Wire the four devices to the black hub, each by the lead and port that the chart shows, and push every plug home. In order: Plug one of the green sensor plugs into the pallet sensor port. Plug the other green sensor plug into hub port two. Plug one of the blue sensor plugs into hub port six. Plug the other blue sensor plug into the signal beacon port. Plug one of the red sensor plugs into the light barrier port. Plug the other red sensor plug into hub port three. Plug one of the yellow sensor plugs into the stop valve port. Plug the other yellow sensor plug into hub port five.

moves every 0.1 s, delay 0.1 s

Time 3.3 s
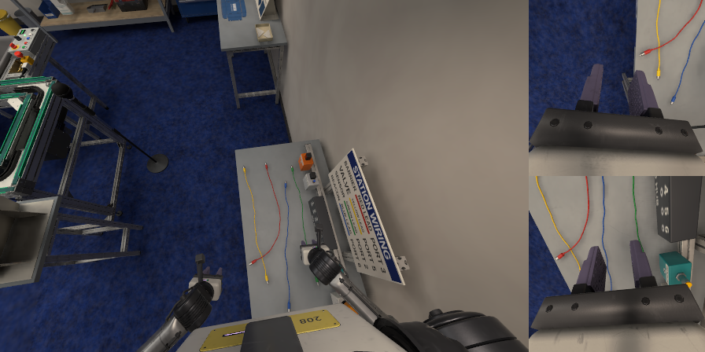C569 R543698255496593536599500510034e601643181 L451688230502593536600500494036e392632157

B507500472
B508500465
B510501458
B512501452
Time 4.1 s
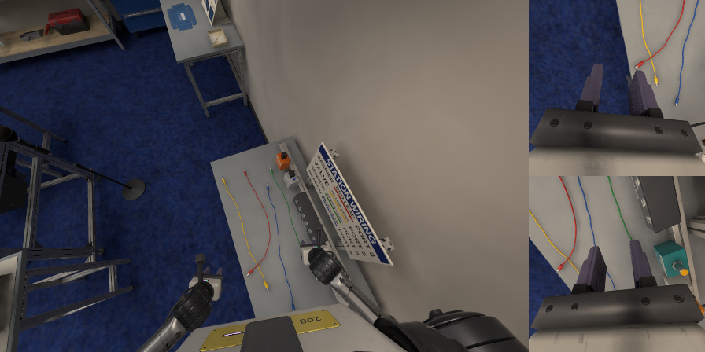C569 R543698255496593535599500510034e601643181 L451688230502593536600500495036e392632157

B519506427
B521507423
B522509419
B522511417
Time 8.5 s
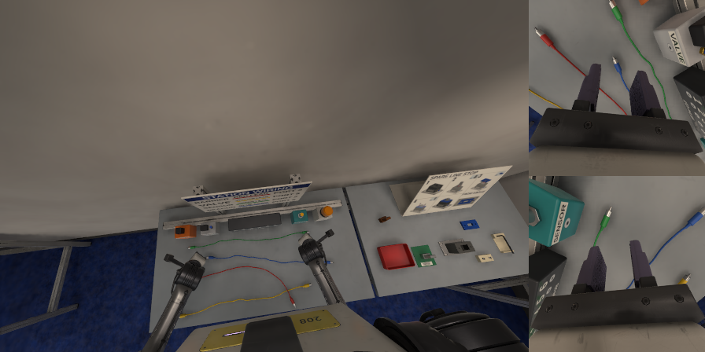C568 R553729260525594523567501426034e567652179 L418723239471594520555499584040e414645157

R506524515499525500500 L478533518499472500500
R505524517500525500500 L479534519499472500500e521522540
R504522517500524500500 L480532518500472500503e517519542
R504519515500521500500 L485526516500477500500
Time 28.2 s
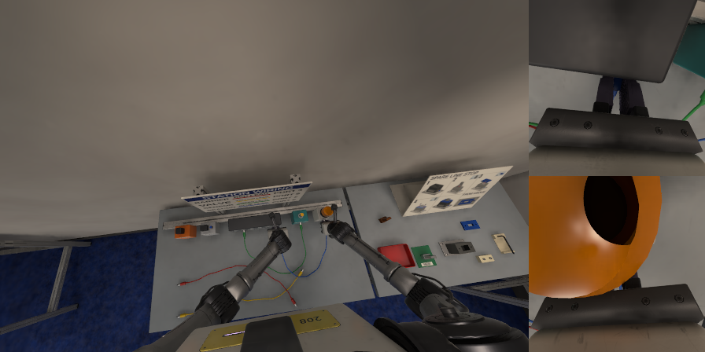C568 R578745281495595531599500514012e613645217 L513745273496595532599500513012e463660209

hold
R500500499 L500500497
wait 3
R500500499500500500514 L500500497499500500514
hold
hold
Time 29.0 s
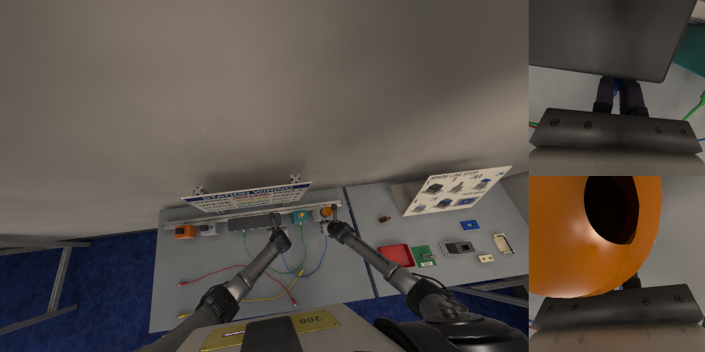C568 R578745281495595531599500514012e613645217 L512745273496595532599500513012e463660209

hold
hold
hold
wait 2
R501489491 L500490495
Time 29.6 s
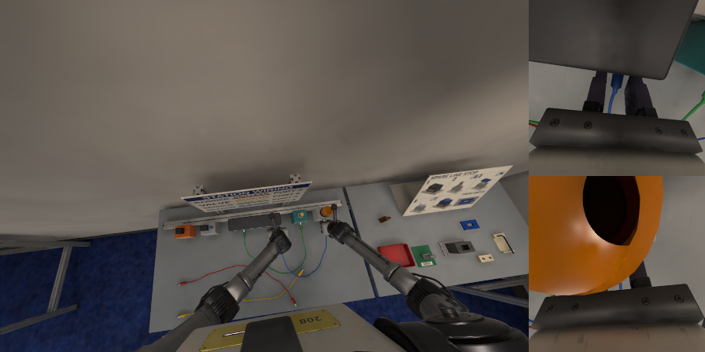C568 R578745281495595531599500514026e613645217 L512745272496595531599500513026e463660209

R500478481500502500500 L498481488500499500500
R497477472500508500500 L487478478500494500500
R490483470500516500500 L473480474501489501500
R484491467500524500500 L457488473500484501500
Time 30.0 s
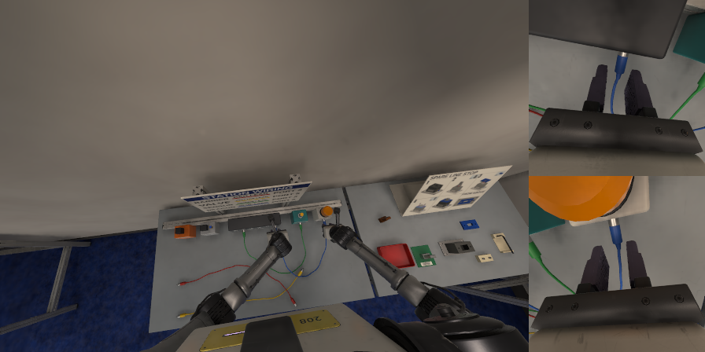C568 R578738275497595531600500509026e616642209 L511738267495595531599500516026e459661201

R481497464500528499500 L449497473500481500500
R480501464500530499500 L445502474500479500500e472497466
R479501464500530499503 L445502475500479501500
R480501463501530499500 L446501476501480501500
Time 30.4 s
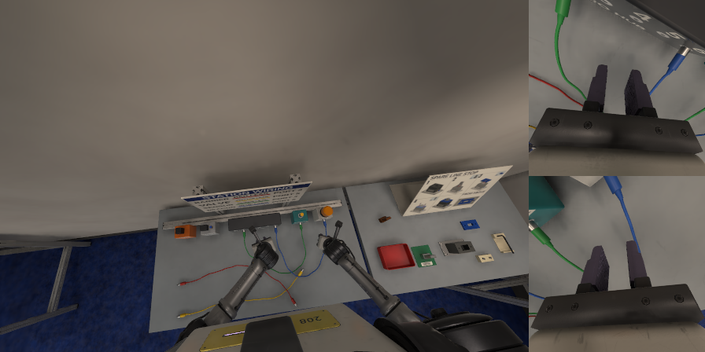C568 R571736260509595529596500472026e603646190 L491736256487595529591500541026e449660185

R480501463501530499500e450501462 L447501475501480501500
R479502462500530500500 L446502474500480500500
R479501464500530500500 L447502475500479500500e479490473
R478501462500529499500 L447501474500479501500e480489475
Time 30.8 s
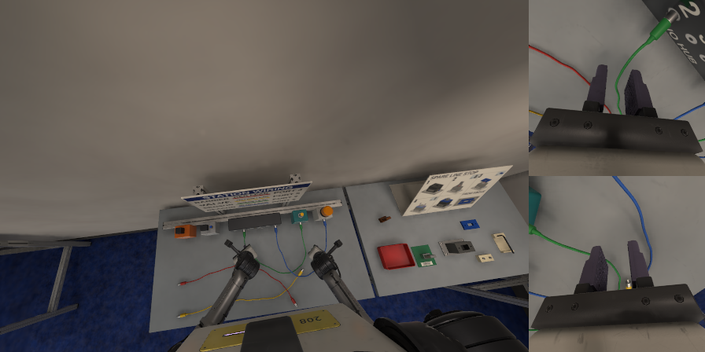C568 R563736245521595523575500434029e583646173 L469736246479595524575500566026e440657172

R478501462500529499500 L447501474500480501500
R479501463500529499500 L447501475500480500500
R479501463500530500503e456487483 L447501475500480500500
R479501462500529500500e473489487 L448501475500480501500
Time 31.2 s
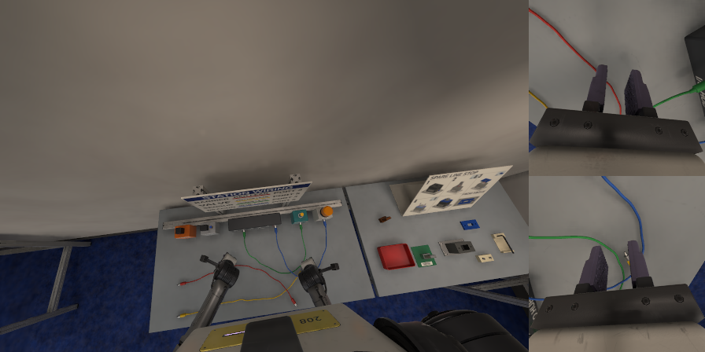C568 R554737229529595512541499409029e561642162 L446737235472595517552500585026e432652162

R479501462500529499500e490492491 L448502475500480501500
R478502463500529499500e499495494 L448502474500480500500
R478504463500530500500e502496496 L447502474500480500500
R478506463500530500500e504498498 L448505474500480501500
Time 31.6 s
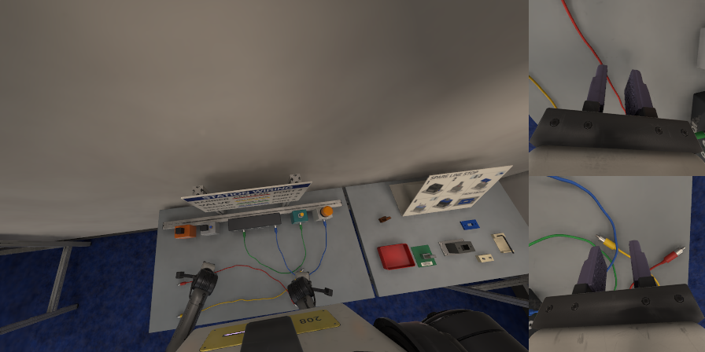C568 R545737213532595499499499400032e554638158 L424737224468595508525500597026e426647155

R479508464500530500500e499499498 L449510476500480501500
R480511466500529500500e498501501 L455514478500481500500
R479514467500529500500e501503504 L460515481500483500500
R483514472500525500500e503505506 L472513486500487500500
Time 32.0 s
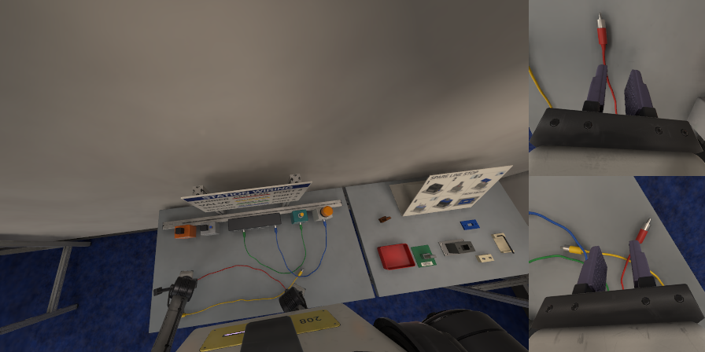C568 R536740198529595486457500410032e554638157 L403741214467594499497500600026e421644152

R488512479500520500500e502505505 L482510491500492500500
R493507488500511500500e500502502 L492506495500496500500
R497502496500504500500e500501501 L497502498
hold
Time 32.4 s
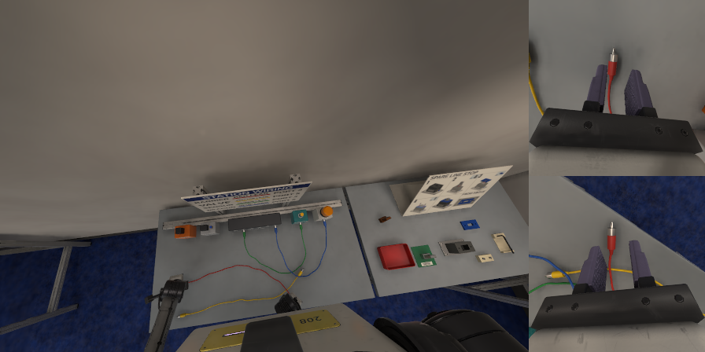C568 R530745188525594478433500425032e554639159 L394745209468594494483500599026e419645154

hold
R505510502500496500500e497504505 L500510499500498501500
R509519503500493500500 L501520498500495501500
R509523504500493500500 L502523498500495500500
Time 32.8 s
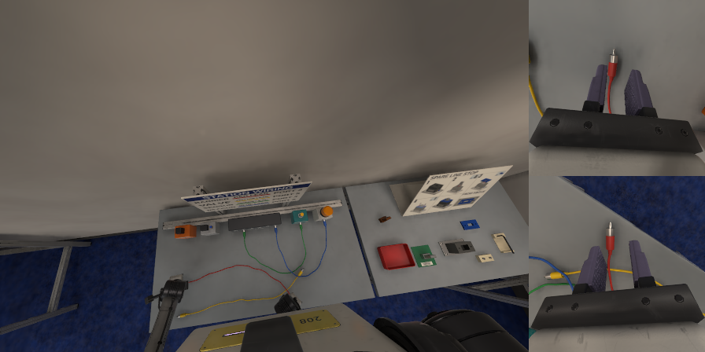C569 R531747188525594479434500425032e554640160 L394747209467594494482500598026e420645155

R506521502500495500500e497510513 L501520498500497500500
R502518500e493508512 L500517498
R500515500500499501500 L500515500
R500509501 L500509500
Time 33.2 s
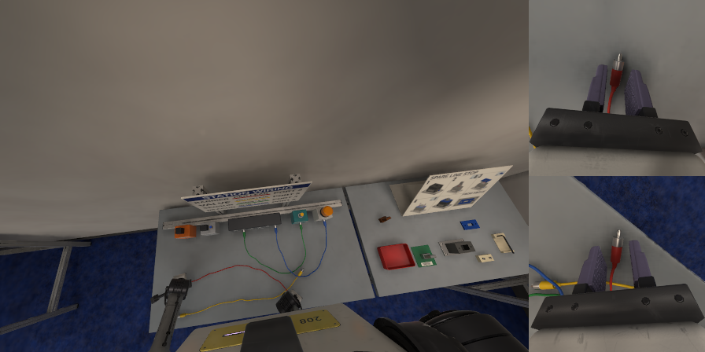C569 R533756189526594480440500420032e553644165 L395756208467594492477500597026e423650161

R500504500
hold
R500500499500500500468 L500500500500500500474
L500500500
